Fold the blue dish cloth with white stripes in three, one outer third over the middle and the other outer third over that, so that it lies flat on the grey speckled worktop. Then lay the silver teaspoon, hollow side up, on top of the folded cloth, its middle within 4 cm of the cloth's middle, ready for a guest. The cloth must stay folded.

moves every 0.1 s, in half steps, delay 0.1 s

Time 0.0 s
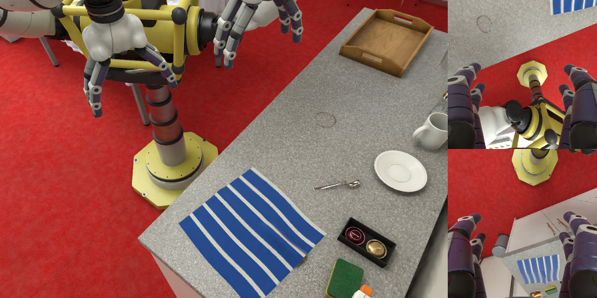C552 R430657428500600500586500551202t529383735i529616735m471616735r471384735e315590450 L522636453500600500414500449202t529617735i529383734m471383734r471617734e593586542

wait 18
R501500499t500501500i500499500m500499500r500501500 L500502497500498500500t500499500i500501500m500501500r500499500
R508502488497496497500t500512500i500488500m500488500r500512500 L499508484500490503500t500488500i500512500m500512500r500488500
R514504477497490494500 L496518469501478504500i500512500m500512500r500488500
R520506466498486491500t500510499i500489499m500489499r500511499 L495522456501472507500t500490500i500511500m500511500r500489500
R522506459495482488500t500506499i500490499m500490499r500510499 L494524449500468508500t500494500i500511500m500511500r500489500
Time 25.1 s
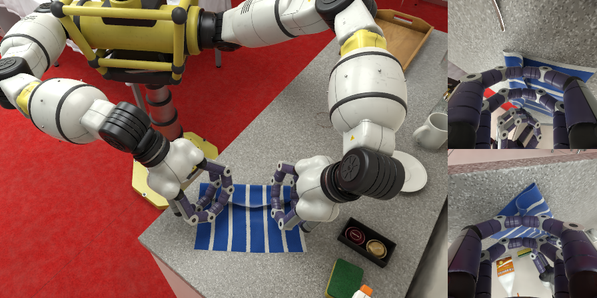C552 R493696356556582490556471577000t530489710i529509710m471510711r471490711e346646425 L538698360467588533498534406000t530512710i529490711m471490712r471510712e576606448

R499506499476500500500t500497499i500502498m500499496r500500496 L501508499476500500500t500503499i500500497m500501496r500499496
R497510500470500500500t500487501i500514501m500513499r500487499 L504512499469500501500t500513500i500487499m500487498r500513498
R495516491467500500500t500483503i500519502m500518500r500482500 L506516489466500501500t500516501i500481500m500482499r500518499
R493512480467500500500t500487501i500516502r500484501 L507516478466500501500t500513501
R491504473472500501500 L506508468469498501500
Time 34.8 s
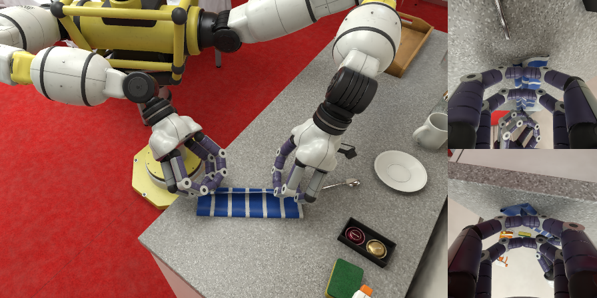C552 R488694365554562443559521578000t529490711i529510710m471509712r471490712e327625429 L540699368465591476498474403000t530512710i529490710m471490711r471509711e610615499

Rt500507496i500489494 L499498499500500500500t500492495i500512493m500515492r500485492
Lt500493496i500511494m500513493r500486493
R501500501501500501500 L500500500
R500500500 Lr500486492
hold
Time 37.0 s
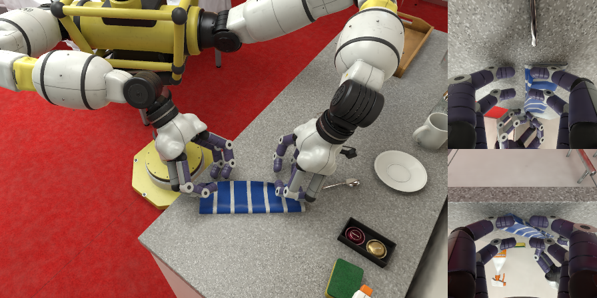C552 R491700373554574460559500581030t529472710i529528710m471529711r471472710e330630428 L542703378466594500498499400031t530528710i529471711m471472711r471528711e604609491

L501508501
R500506500
Lt500501502
R500502500 L500504500
R501484501 L500488503t500502503
R500464503 L500466503501498499500
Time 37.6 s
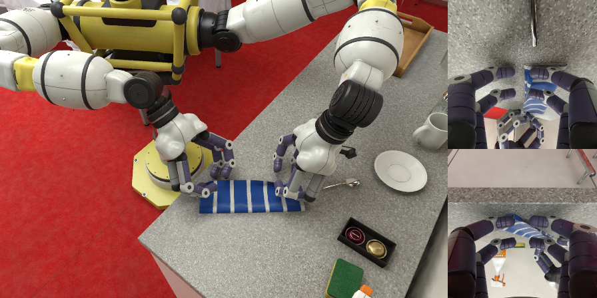C552 R491700373554574460559501581030t529472710i529528710m471529711r471472710e330630428 L543703379466594500498499400030t529527709i529471711m471472711r471528711e604609490

R490440507 L506440503500496492500t501501502
R478430514 L518426502502492485500t501499499
R461428522e462456515 L550438495502488479500
R446432530 L581464491504488475500
R437440535 L595490489504488475500
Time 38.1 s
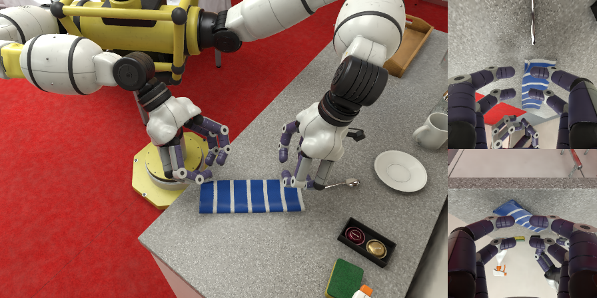C552 R487685377554574460559500580031t529472711i529528710m471529711r471472711e325622431 L548689379476597499504500400031t530528711i529471711m471472711r471528711e599599493

R433448539 L597506491503488473500
R437456538 L585516493503490473500
R446462533 L571524492503492476500
R461474522 L546528494502494485500
R474482516 L524526497
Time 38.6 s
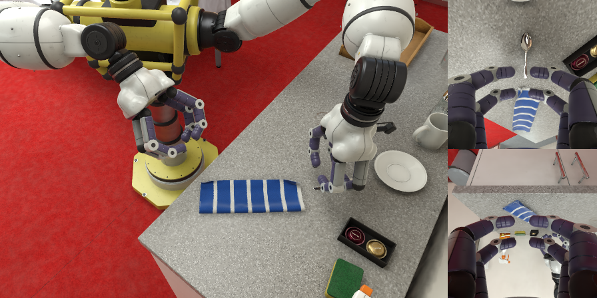C552 R470671387555573459559500580031t529472711i529528710m471529711r471472711e307614435 L572691376496600500514500401031t530528711i529471711m471472711r471528711e594593492

R487490509 L511518498499500493500
hold
R499500499
hold
R500500500 L500502500
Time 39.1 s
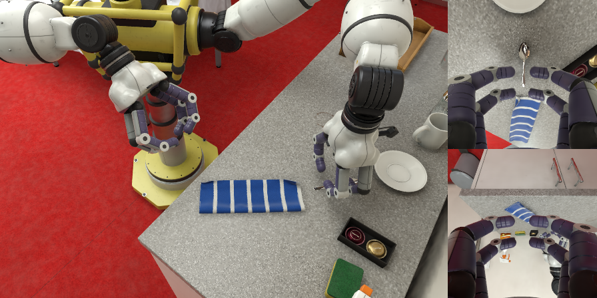C552 R467668389554574460559500581031t529472711i529528710m471529711r471472711e304613437 L576694376500600500515500401031t530528711i529471711m471472711r471528711e593593491

L500514500
L500528500
L501538499
L499538499
L499536499
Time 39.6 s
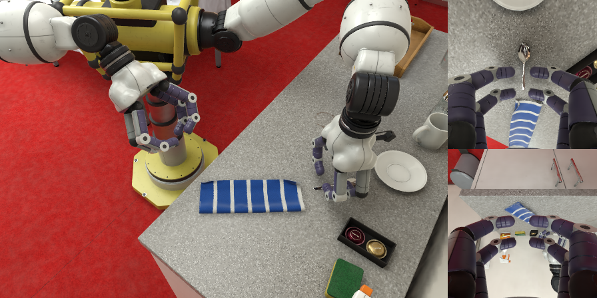C552 R467668389554574460559500581031t529472711i529528710m471529711r471472711e304613437 L576701376500600500515500401031t530528711i529471711m471472711r471528711e594595490

L500530500
L501524501
L500518500
L500510500
L500508500
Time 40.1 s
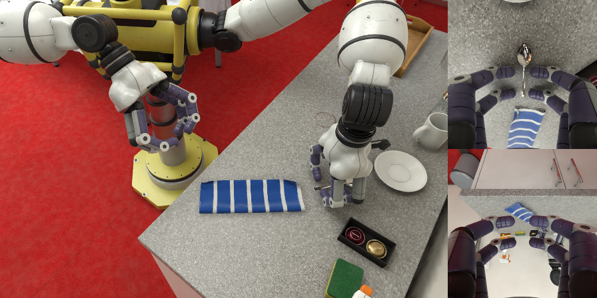C552 R467668389554574460559500581031t529472711i529528710m471529711r471472711e304613436 L576707376500600500515500401031t530528710i529472710m471472710r471528710e595596489

L500504500t499501500r500501500
hold
Lr500501501
Lr500501501
Lm500499501
hold
Lt500495501i500504501m500504501r500496501
hold
L500502500i500505500m500505500r500495500
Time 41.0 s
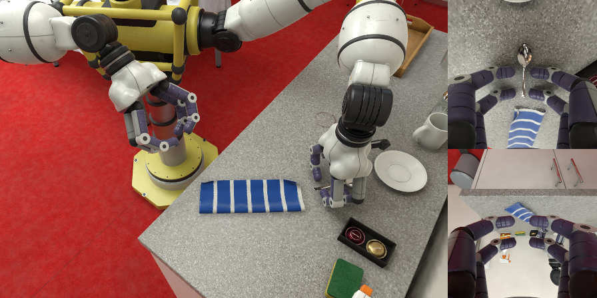C552 R467668389554574460559500581031t529472711i529528710m471529711r471472711e304613436 L576706376500600500515500401027t529526711i529473711m471473711r471527711e595596489

Lt501497500i500505500m500505500r500495500
Lt501497500i500505500m500505500r500495500
Lt500497500i500505500m500505500r500495500
L500502500t500497500i500505500m500505500r500495500
Lt500496500i500505500m500505500r500495500
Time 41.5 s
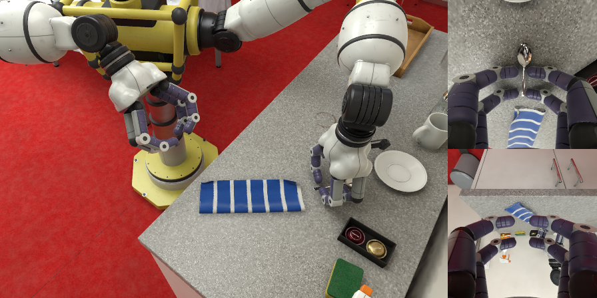C552 R467668389554574460559500581031t529472711i529528710m471529711r471472711e304613436 L576706376500600500515500401015t530521711i529480711m471480710r471520711e595596489

Lt500496500i500505500m500505500r500495500
Lt500496500i500505500m500505500r500495500
Lt500496500i500505500m500505500r500495500
Lt500496500i500505500m500505500r500495500
Lt500500499i500501499m500501499r500499499
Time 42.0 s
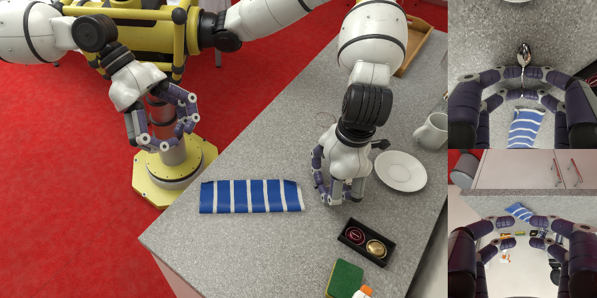C552 R467668389554574460559500581031t529472711i529528710m471529711r471472711e304613436 L576706376500600500515500401002t530515711i529487711m471487711r471513711e595596489

Lt500499498i500503497m500504497r500496497
Li500504497
hold
L500494500i500503499
L500488500
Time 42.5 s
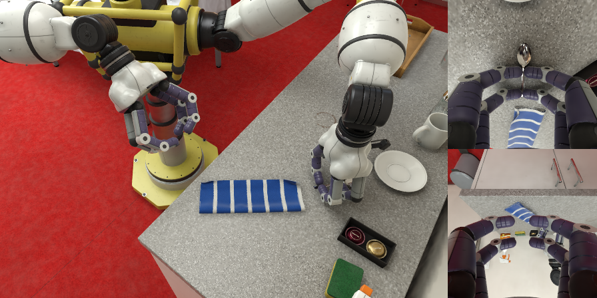C552 R467668389554574460559500581031t529472711i529528710m471529711r471472711e304613436 L576707376500600500515500401002t530515710i529488710m471487710r471513710e595597489

L500480500
L500476500
L500474500
L501472501
L500470500
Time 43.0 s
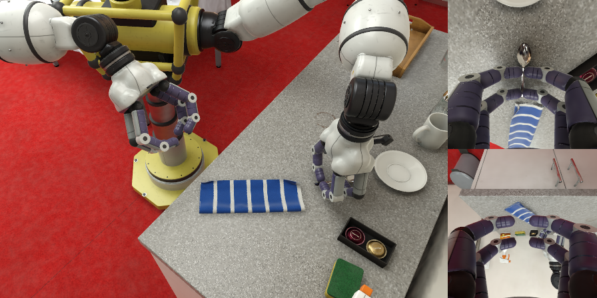C552 R467668389554574460559500581031t529472711i529528710m471529711r471472711e304613436 L576701376500600500515500401002t530515710i529488710m471487710r471513710e594595490

L500470500
L500480500
hold
hold
hold
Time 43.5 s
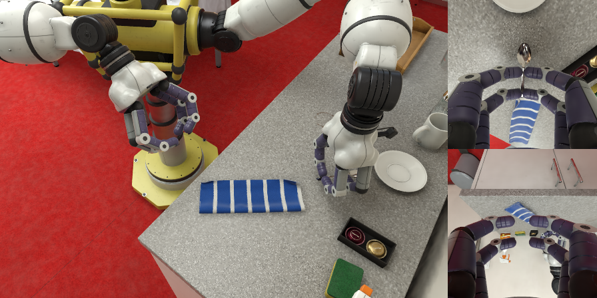C552 R467668389554574460559500581031t529472711i529528710m471529711r471472711e304613436 L576695376500600500515500401002t530515710i529488710m471487710r471513710e593593491

L482498495500502500500
L462496491
L445496487500504500500
L435496488500504500500
L424496488500506500500
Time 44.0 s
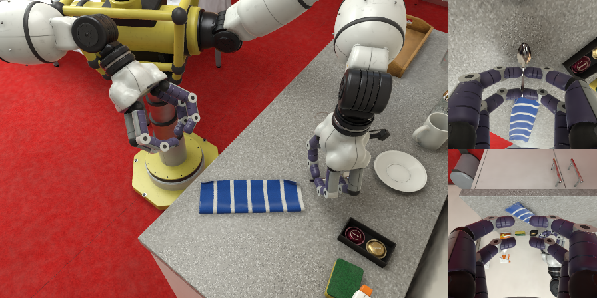C552 R467668389554574460559500581031t529472711i529528710m471529711r471472711e304613436 L569695374500600500513500401002t530515710i529488710m471487710r471513710e591591489

L414494486500506500500
L403492482499508501500e486502464
L396494483500508503500r500495497e489506461
L396502483500508503500e485510457
L395504482500508503500e485514454
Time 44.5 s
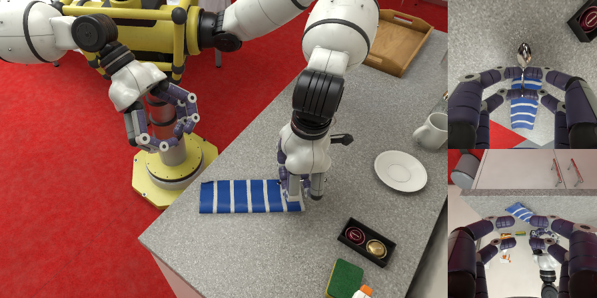C552 R467668389554574460559500581031t529472711i529528710m471529711r471472711e304612437 L545694370501600500507500400002t530515710i529488710m471487710r471513710e583588479

L402508484500506503500e491520454
L407508484498506504500e491520454
L419516487e492522459
L431524489500502506500e501530459
L455534492e506530468
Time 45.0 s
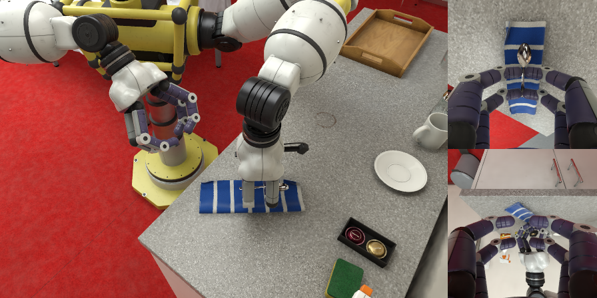C552 R467668389554574460559500581031t529472711i529528710m471529711r471472711e304612437 L516697366502600500502500400002t530515710i529488710m471487710r471513710e576592463

L479536495e506520483
L490532498e509516492
L496524498m500505497e509512498
L500514500e508508500
hold
